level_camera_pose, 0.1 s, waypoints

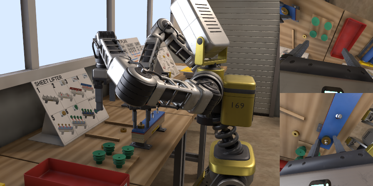R 13 426 1199, 0 100 0, 96 0 27, 43. L -110 279 1009, 0 100 0, -27 0 -96, 110. Base. Camera 526, 0 24 97, 100 -2 0
R503607550500600500596500527043 L472570502500600500473500404110 B500500500

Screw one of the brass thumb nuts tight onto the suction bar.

R503607550500600500583500556043
